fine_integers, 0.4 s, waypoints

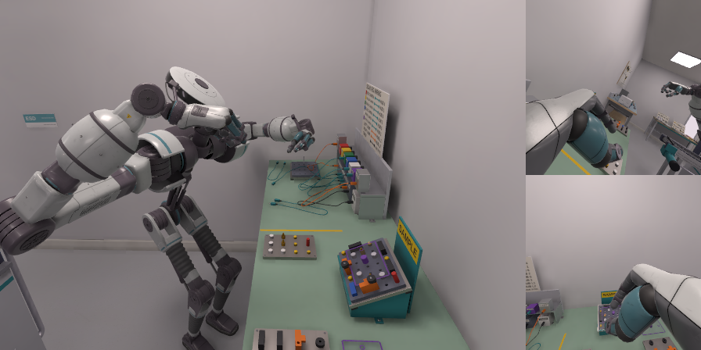R 495 -204 524, 11 62 -78, 96 15 26, 9, tips 21 37 153, 23 79 155, 9 54 92. L 370 342 314, -14 -91 -38, -93 26 -27, 13, tips 21 -34 153, 23 -81 155, 9 -54 93. Base. Camera 1070 -854 786, -55 74 -40, 81 58 -4
49508,-20432,52400,-16644,-21250,-8428,930,2111,3691,15301,2323,7885,15503,890,5438,9245,37012,34228,31438,11368,-18110,10782,1269,2103,-3432,15342,2325,-8090,15521,896,-5392,9272,0,0,0

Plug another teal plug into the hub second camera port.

49533,-20456,52379,-16637,-21243,-8430,940,2118,3645,15317,2319,7941,15475,885,5404,9220,35480,33147,21624,7887,-19908,6828,1270,2116,-3431,15340,2322,-8102,15520,895,-5396,9267,-21,-5,0
